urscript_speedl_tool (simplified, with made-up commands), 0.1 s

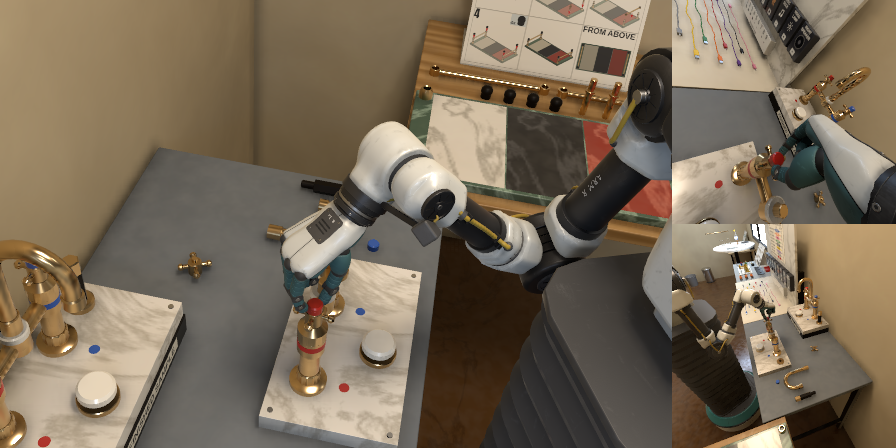R 29 727 621, -2 100 0, -86 -2 -52, 8, tips 15 29 125, 15 61 125, 7 44 67, -10 41 59, -21 40 54. Base. Camera 938, 6 69 73, 100 -8 0

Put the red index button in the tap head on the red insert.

speedl(in_tool([0.000, 0.000, 0.000, 0.00, 0.00, 0.00]), a=5)
rq_move(225)
set_thumb([0.000, -0.019, 0.000])
set_index([-0.001, 0.023, -0.004])
set_middle([0.000, 0.000, 0.000])
set_ring([0.000, 0.000, 0.000])
set_little([0.000, 0.000, 0.000])
set_base([0.000, 0.000, 0.00])
